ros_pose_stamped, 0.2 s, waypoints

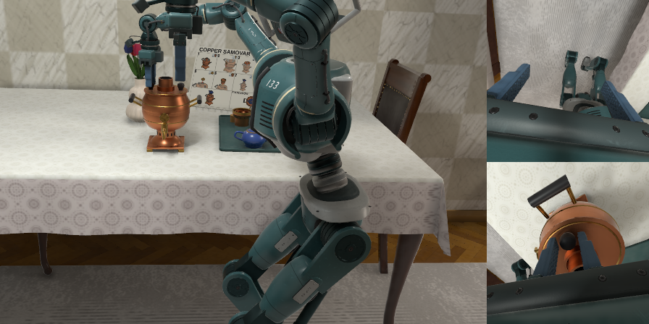R 470 -525 1024, 0 -1 -100, -26 -97 1, 31. L 352 224 1230, 0 0 -100, 0 -100 0, 110. Base. Camera 334 1353 1466, -11 -92 -37, -99 9 5
right_pose: {position: {x: 0.4701, y: -0.5246, z: 1.0242}, orientation: {x: 0.991, y: -0.130, z: -0.001, w: 0.003}}
right_gripper: {position: 0.0311}
left_pose: {position: {x: 0.3517, y: 0.2237, z: 1.2301}, orientation: {x: 1.000, y: 0.001, z: 0.000, w: 0.000}}
left_gripper: {position: 0.1100}
base: {forward: 0.0000, left: 0.0000, turn_left: 0.000}

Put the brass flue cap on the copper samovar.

right_pose: {position: {x: 0.4657, y: -0.5247, z: 1.0519}, orientation: {x: 0.992, y: -0.126, z: -0.001, w: 0.003}}
base: {forward: 0.0001, left: 0.0001, turn_left: 0.000}
